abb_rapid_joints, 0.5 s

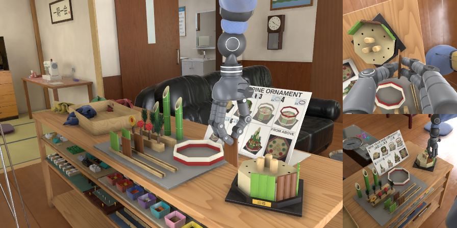R joints 91 64 -120 104 -62 -7 -31, 641 -505 196, 0 0 -100, -93 36 0, 2, tips 0 -13 176, 15 11 178, -15 11 178. Torso joints 933. Camera -20 -967 476, 66 71 -25, 73 -69 -4
MoveAbsJ [90.7,64.1,-119.7,104.2,-61.7,-6.9,-30.8], vmax, fine, tool0;
g_MoveTo 1.5;
Set_thumb [0.0,-12.9,176.1];
Set_index [15.2,11.0,177.9];
Set_middle [-15.2,11.2,177.8];
Set_torso [933.3];

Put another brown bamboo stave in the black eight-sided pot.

MoveAbsJ [91.2,65.7,-119.5,101.6,-61.9,-5.7,-32.4], vmax, fine, tool0;
g_MoveTo 0.5;
Set_thumb [0.0,2.2,169.4];
Set_index [15.2,-1.6,173.0];
Set_middle [-15.2,0.5,173.5];
Set_torso [935.2];
